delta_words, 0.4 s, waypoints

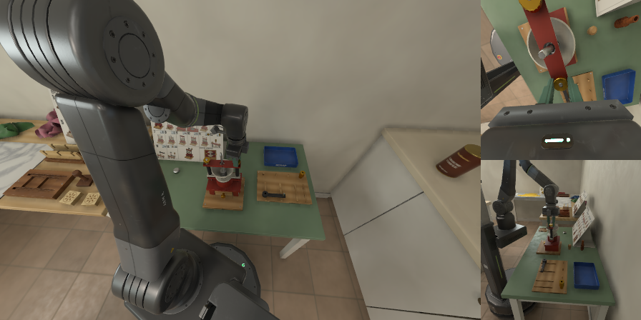R -15 531 432, 0 100 0, 29 0 96, 26. Base. Head -61 50. Camera 776, 0 77 64, 100 0 0

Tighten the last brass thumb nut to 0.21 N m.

R away 1 cw 55 close 26 B500500500
